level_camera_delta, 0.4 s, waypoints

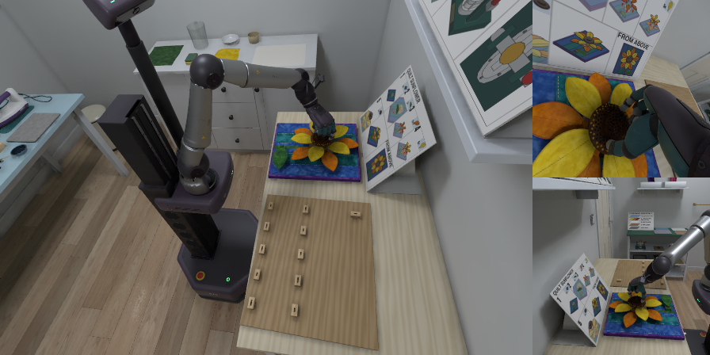R 142 778 824, -2 100 0, 71 1 -70, 37, tips 15 11 124, 15 83 125, 7 44 74, -10 41 66, -21 39 59. Base. Camera 883, -9 78 62, 99 11 0

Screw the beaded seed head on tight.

R499498500500403499499t500500500i500500500m500500500r500500500l500500500 B500500500
